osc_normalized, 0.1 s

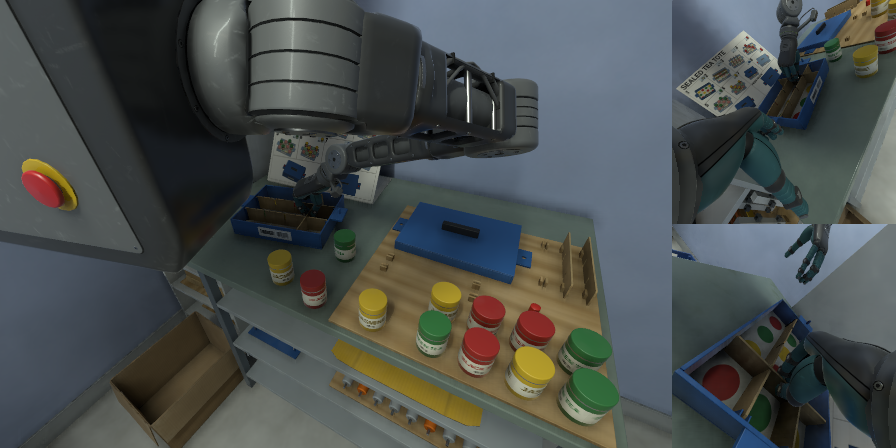R 444 -67 40, 21 7 -98, -2 100 6, 0, tips 15 38 123, 23 51 125, 6 49 125, -10 43 56. L 303 246 114, 0 0 -100, -71 71 0, 96, tips 15 12 123, 21 -106 124, 4 -106 125, -13 -107 122. Base. Camera -242 -350 532, 77 23 -59, 26 -97 -5

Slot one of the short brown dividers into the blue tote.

[0.000, 0.000, 0.000, 0.000, 0.000, 0.000, 1.00, 0.000, -0.066, 0.025, 0.006, 0.031, 0.013, 0.002, 0.038, 0.019, 0.000, 0.000, 0.000, 0.000, 0.000, 0.000, 0.000, 0.000, 0.000, -1.00, 0.000, 0.000, 0.000, 0.000, 0.000, 0.000, 0.000, 0.000, 0.000, 0.000, 0.000, 0.000, 0.000, 0.000, 0.000]
